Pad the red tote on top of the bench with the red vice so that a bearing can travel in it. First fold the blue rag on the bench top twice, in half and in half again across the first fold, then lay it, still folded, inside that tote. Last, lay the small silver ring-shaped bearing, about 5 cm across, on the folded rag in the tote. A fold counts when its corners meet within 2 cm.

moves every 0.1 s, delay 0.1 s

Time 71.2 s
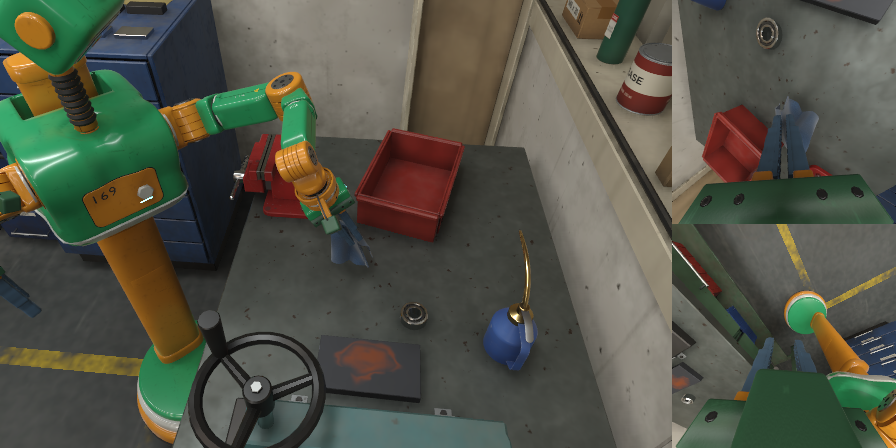C546 R384650352510599511425500566029e334615347 L512663399539591513414541469006e481613442

hold
hold
hold
hold
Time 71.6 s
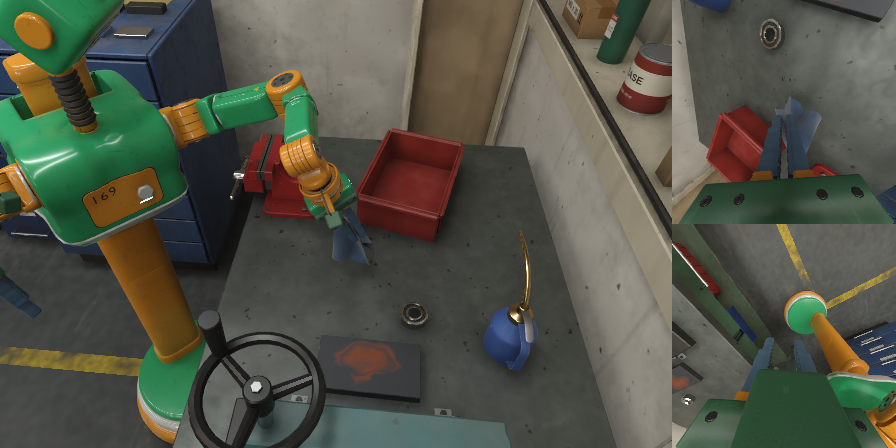C546 R384650352510599511425500566029e334615347 L512663399540591514414542470006e481613442

hold
L499499500
hold
hold
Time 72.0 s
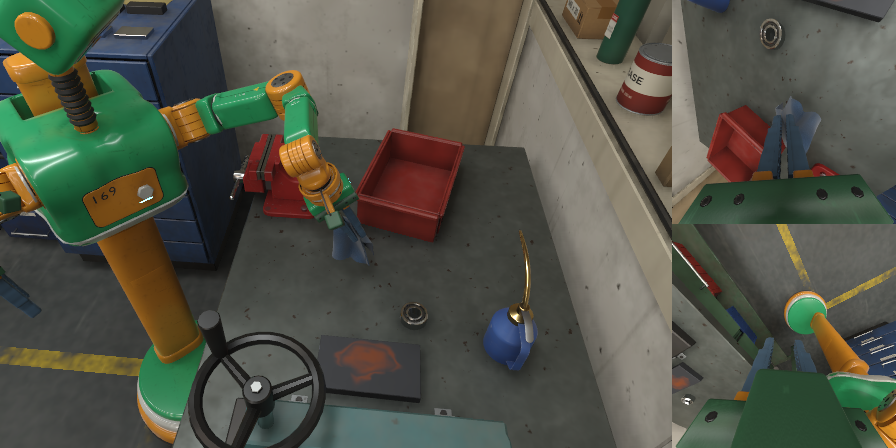C546 R384650352510599511425500566029e334615347 L512663399540591514414542470006e481613442

hold
hold
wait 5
L507499505503501490500
L516499510507502480500e499497500
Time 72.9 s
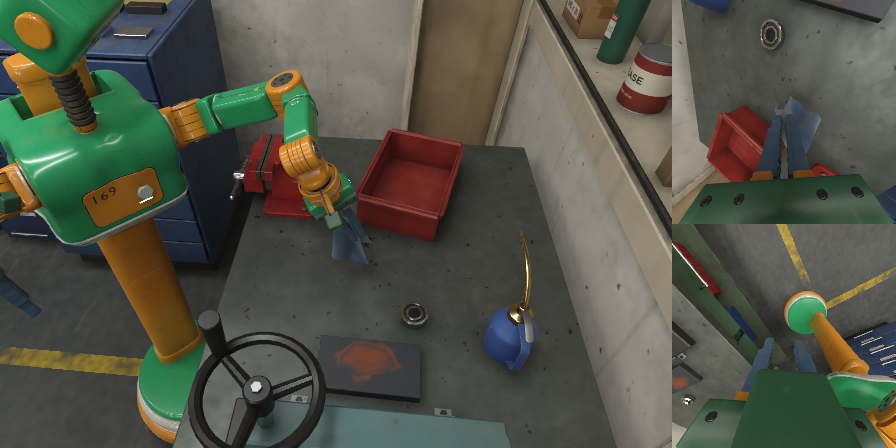C546 R384650352510599511425500566029e334615347 L514663400545588515417547471006e481613442

L522501514509503473500
L522505514510503471500
L514512507508502477490
L503518498505501485500
